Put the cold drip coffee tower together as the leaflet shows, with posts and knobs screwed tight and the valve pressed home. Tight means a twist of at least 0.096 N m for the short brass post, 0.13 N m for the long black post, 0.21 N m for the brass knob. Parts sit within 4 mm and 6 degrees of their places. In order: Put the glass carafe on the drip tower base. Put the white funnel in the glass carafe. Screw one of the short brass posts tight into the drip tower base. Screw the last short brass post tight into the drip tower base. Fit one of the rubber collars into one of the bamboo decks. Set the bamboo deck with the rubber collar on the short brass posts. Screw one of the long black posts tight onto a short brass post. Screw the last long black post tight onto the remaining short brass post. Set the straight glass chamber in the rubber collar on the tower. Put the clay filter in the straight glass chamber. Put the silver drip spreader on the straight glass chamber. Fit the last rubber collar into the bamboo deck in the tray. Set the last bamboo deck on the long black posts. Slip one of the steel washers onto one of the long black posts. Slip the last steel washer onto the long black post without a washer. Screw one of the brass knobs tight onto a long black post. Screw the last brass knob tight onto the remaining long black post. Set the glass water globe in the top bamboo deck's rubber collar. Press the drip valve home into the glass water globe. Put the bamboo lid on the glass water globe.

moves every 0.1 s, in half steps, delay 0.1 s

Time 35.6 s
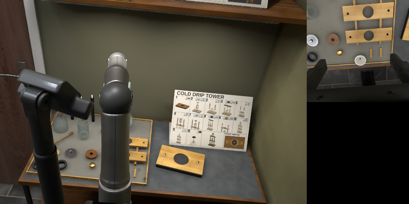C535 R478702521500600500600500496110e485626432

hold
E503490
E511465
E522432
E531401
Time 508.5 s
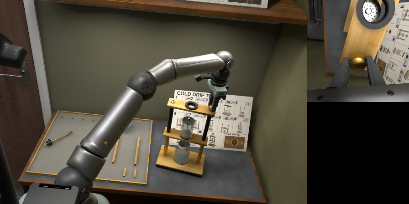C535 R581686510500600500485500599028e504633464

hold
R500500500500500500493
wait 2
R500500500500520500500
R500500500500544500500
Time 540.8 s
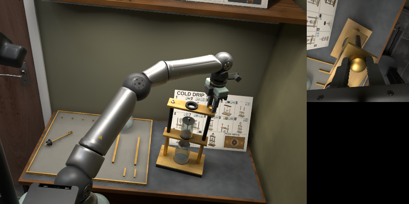C535 R581687510500600500530500405028e499640473

R500500500500586500500
R500500500500594500500
R500500500500594500500e499512511
R500500500500594500500
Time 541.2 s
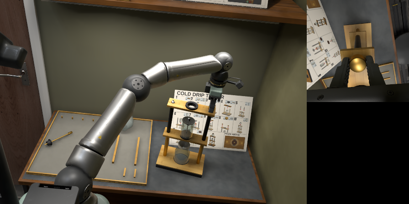C535 R581687510500600500468500405028e499642474

R500500500500596500500
R500502500500596500500
R500502500500596500500e498512509
R500502500500596500500
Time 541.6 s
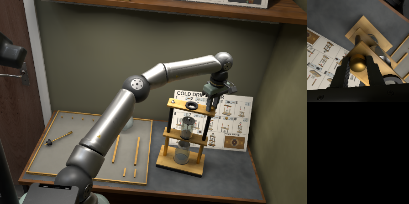C535 R581687510500600501413500450028e499644476

R500502500500594500500
R499502498500594500500
R499502498500596500500e498514509
R500502500500596500500
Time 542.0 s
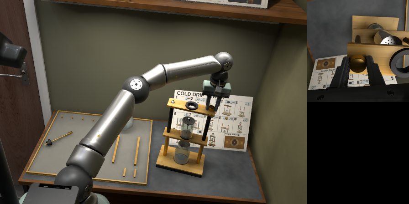C535 R581687510500600500402500520028e498646477

R501502502500592500500
R500500500500576500500
R500500500500554500500
R500500500500530500500
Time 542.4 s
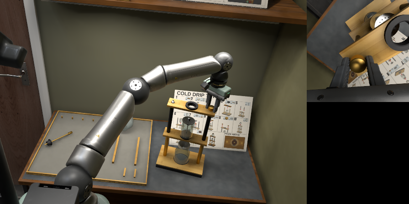C535 R581687510500600500431500572028e499648478

hold
hold
hold
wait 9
R500500500500502500515
